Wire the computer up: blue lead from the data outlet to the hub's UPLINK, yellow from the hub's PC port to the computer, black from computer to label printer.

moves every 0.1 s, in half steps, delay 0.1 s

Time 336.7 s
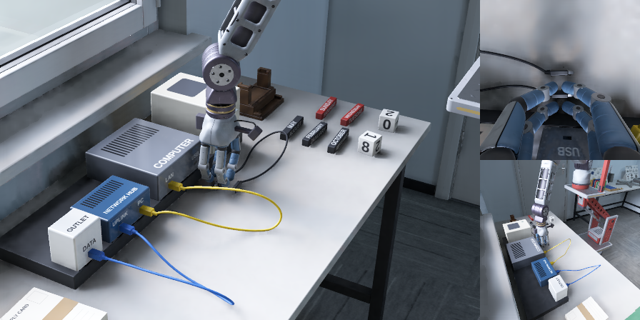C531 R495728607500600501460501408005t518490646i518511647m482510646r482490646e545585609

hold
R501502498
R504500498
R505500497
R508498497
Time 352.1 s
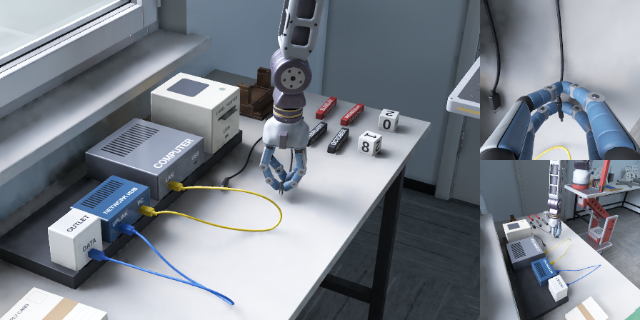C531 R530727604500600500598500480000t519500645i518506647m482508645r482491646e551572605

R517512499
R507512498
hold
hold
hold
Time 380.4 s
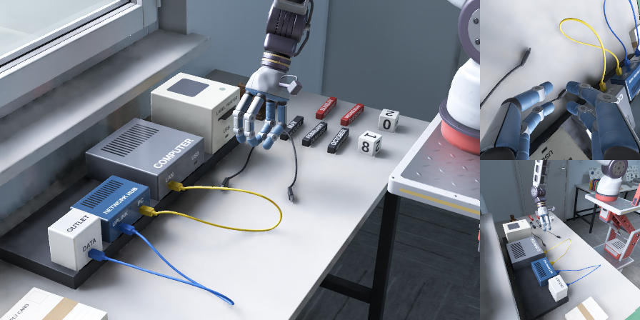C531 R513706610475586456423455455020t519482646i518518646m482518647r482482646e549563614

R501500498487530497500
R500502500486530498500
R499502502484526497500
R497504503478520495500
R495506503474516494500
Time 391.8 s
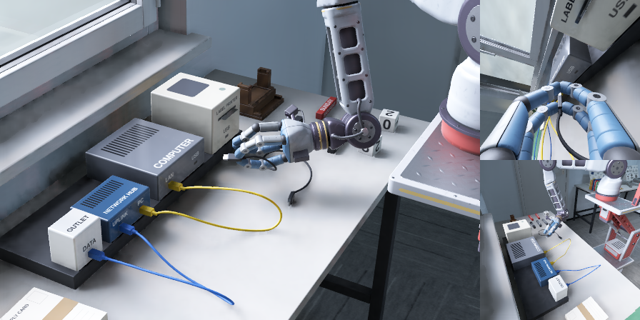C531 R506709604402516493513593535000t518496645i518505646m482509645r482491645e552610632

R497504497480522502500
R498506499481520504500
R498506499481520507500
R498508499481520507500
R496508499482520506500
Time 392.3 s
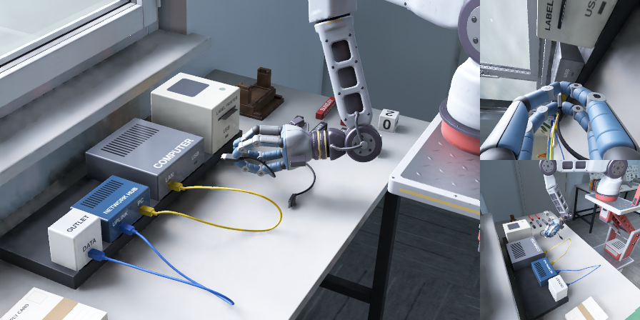C531 R505710604401513508514598516000t518496645i518505646m482509645r482491645e545616628

R496508499482522506500
R496508499482522506500
R496510499484520507500
R494514500485516506500
R490518502492510504500
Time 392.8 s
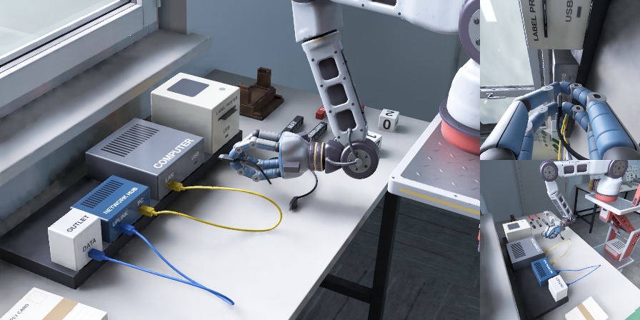C531 R504713604403510522510600499000t518496645i518505646m482509645r482491645e536622620

R492520504
R495514503
hold
hold
R500500500
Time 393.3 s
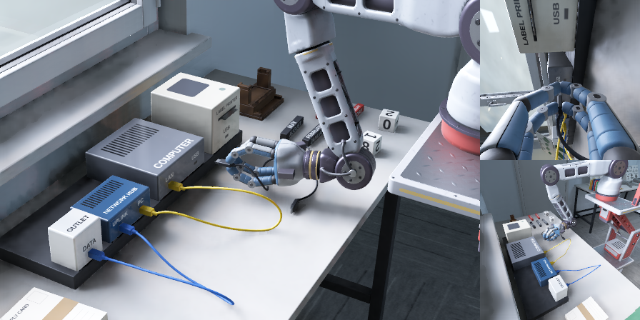C531 R503716605404510525509600496000t518496645i518505646m482509645r482491645e535624618

hold
hold
hold
hold
hold
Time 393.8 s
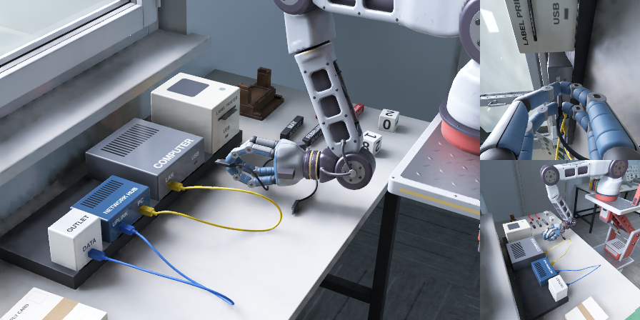C531 R503716605404510525509600496000t518496645i518505646m482509645r482491645e534624618

hold
hold
hold
hold
hold
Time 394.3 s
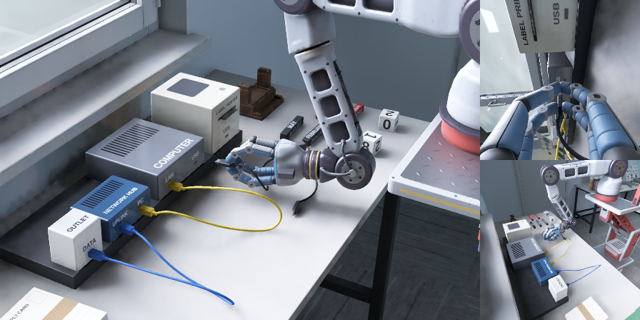C531 R503716605404510525509600496000t518496645i518505646m482509645r482491645e534624618

hold
hold
hold
hold
hold
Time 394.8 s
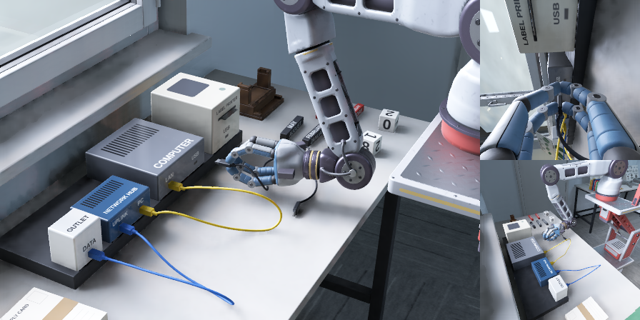C531 R503716605404510525509600496000t518496645i518505646m482509645r482491645e535624618

hold
hold
hold
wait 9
R497502500
R493506502499500502500
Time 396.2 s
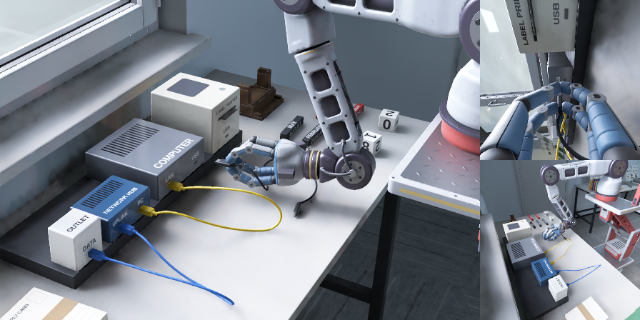C531 R503716605404510525509600496000t518496645i518505646m482509645r482491645e534624618

R488508505
R485510508
R482510509
R482510509
R482508506502500501500
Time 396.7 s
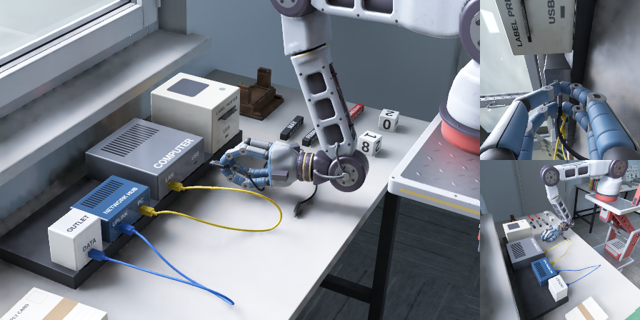C531 R499718607404509525508600496000t518496645i518505646m482509645r482491645e533625616

R482508506
R482508506
R484508510
R482506511
R482506509
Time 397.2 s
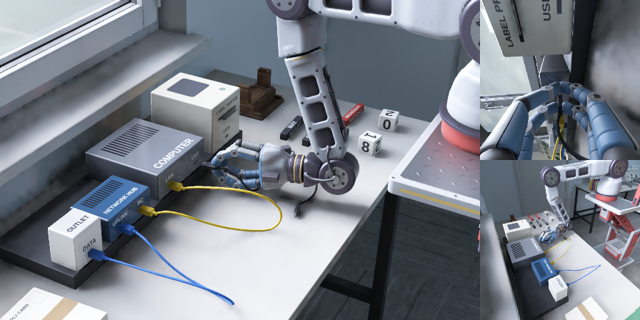C531 R495720609404508525507600496000t518496645i518505646m482509645r482491645e532626615

R486504507
R490504505
hold
hold
hold
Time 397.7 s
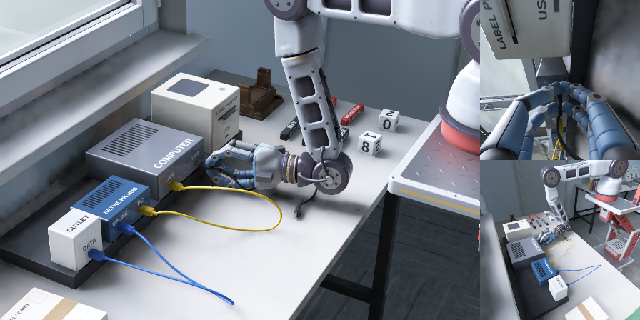C531 R492721610404508525508600496000t518496645i518505646m482509645r482491645e531626614

hold
hold
hold
hold
hold
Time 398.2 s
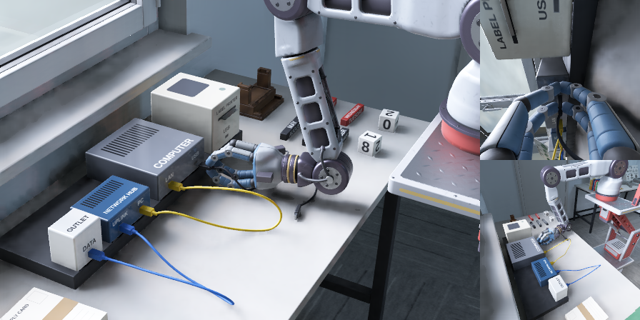C531 R492721610404508525508600496000t518496645i518505646m482509645r482491645e531626614

R499500502
hold
R499500502
R499500502
R497500503
R496500502
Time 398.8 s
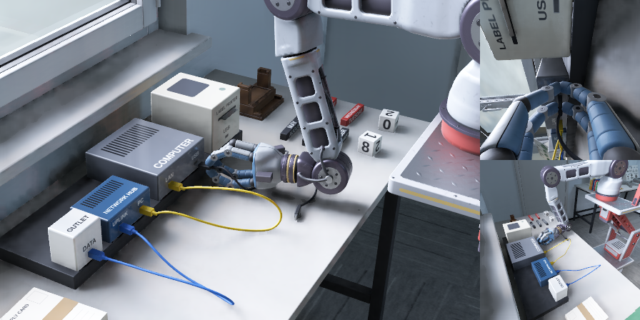C531 R492721610404508525508600496000t518496645i518505646m482509645r482491645e531625614

hold
R497500500
R497500503
R497498503
hold
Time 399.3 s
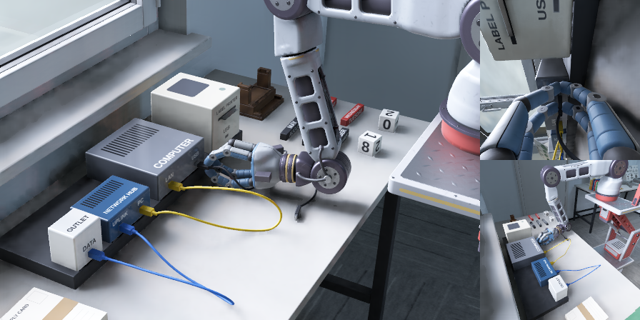C531 R491721611404508525508600496000t518496645i518505646m482509644r482491645e531625614

R496498502
R495500503
hold
R495500503
R493500505
hold
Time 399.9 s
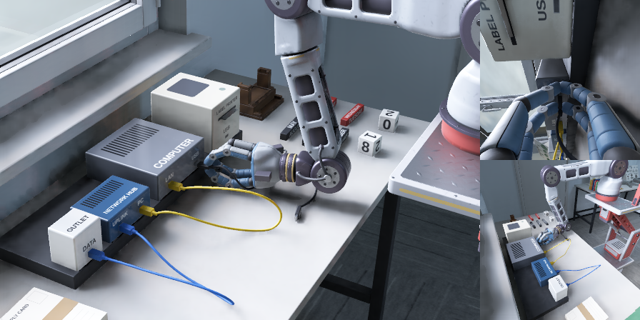C531 R491721611403509525508600496000t518496645i518505646m482509644r482491645e531625614

R490500505
hold
R490498505r500542467
R488498505
hold
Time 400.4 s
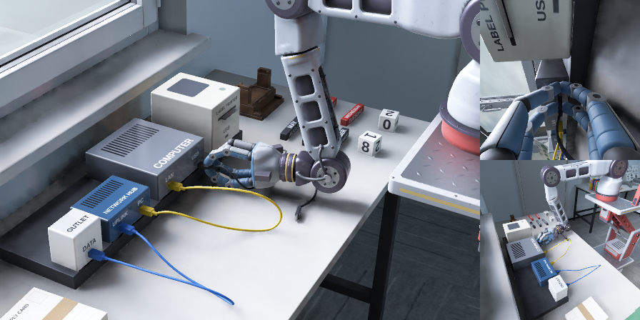C531 R491721611403509524508600496000t518496645i518505646m482509644r482491644e531625615

R488500505
R500500500500500500500m500458468
hold
R497500500500502500500
Rm500458467
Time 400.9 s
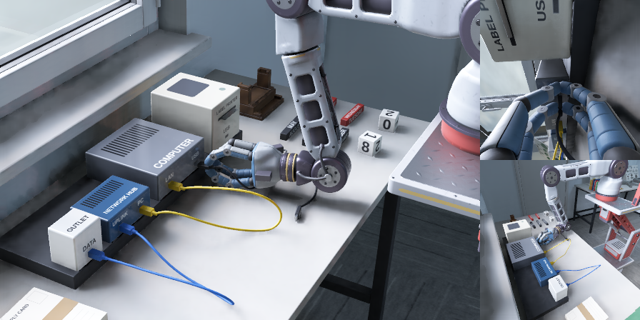C531 R491721611403509524508600496000t518496645i518505646m482509644r482491644e531625615

hold
hold
hold
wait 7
R499498502
R497498500
